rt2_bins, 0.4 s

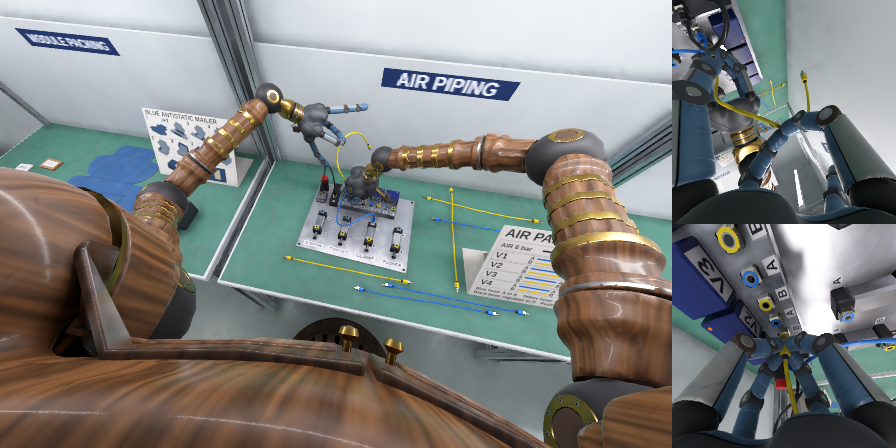R 705 111 86, 12 36 -93, -43 86 28, 8, tips 0 -14 177, 15 1 178, 2 15 177, -13 0 176. L 776 167 308, 29 -75 -60, 87 46 -17, 0, tips 0 8 164, 116 0 176, -2 -8 164, -130 0 171. Base. Camera 102 19 876, 49 13 -86, 25 -97 0

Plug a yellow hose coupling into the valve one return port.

0 128 128 111 128 128 128 255 128 130 125 126 127 125 128 126 125 131 128 124 128 128 128 128 128 128 255 128 128 128 128 128 128 128 128 128 128 128 128 128 128 128
